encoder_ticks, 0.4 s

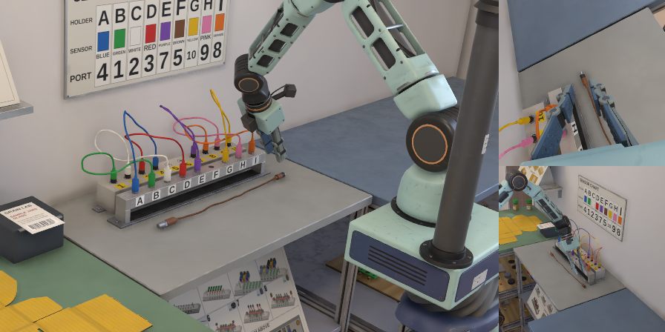R joints 1 43 -4 100 -53 41 -43, 567 -190 94, 11 -56 -82, -98 8 -18, 31. Torso joints 351. Base. Camera -614 1305 855, 59 -70 -39, -74 -67 9
2060,2542,2008,3185,1444,2509,1560,31,351,0,0,2048

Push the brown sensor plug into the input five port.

2002,2635,1956,3161,1326,2540,1533,31,351,0,0,2048
